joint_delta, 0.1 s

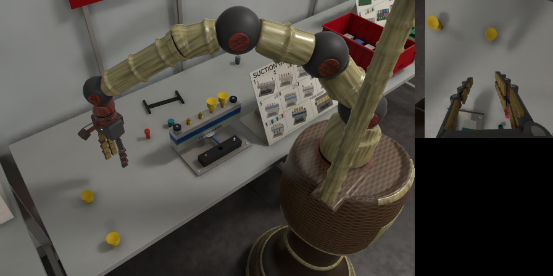R joints -45 40 22 59 1 58 129, 557 531 141, 0 2 -100, 100 10 0, 58. Torso joints 284. Base. Camera -195 831 1018, 50 -48 -72, -70 -72 -1

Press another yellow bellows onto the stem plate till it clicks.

R478590461410503529506500 B500500500
